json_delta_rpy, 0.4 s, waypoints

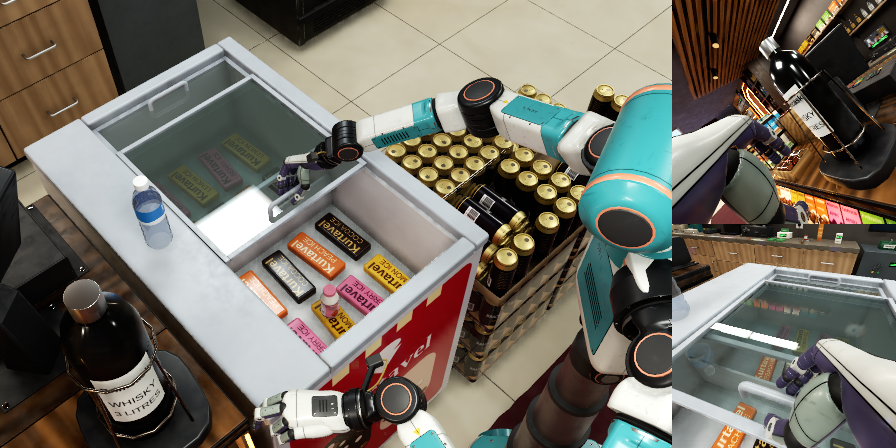R 637 -456 317, 30 47 -83, 70 -70 -14, 32, tips 15 24 122, 21 71 123, 4 71 123, -12 71 120, -28 74 108. L 590 206 528, 57 4 -82, -81 -7 -58, 55, tips 16 -12 122, 24 -82 123, 6 -82 123, -9 -31 78, -18 -32 70. Camera 467 676 1683, 3 -61 -79, -100 -4 -1

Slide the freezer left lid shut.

{"right": {"position": {"x": 2.0, "y": 0.1, "z": -2.0}, "rotation": {"roll": 0.0, "pitch": 0.0, "yaw": 0.1}, "grip": 0.30, "thumb": {"thumb_x": 0.0, "thumb_y": 3.5, "thumb_z": 0.0}, "index": {"index_x": 0.0, "index_y": -4.0, "index_z": 0.0}, "middle": {"middle_x": 0.0, "middle_y": -2.5, "middle_z": 0.0}, "ring": {"ring_x": 0.0, "ring_y": -4.0, "ring_z": 0.0}, "little": {"little_x": 1.0, "little_y": -5.0, "little_z": 0.0}}, "left": {"position": {"x": 0.8, "y": 0.0, "z": -0.3}, "thumb": {"thumb_x": 0.0, "thumb_y": 0.2, "thumb_z": 0.0}, "index": {"index_x": 0.0, "index_y": 0.7, "index_z": 0.0}, "middle": {"middle_x": 0.0, "middle_y": -0.1, "middle_z": 0.0}, "ring": {"ring_x": -0.5, "ring_y": -0.2, "ring_z": -0.6}, "little": {"little_x": 0.2, "little_y": -0.3, "little_z": 0.7}}}
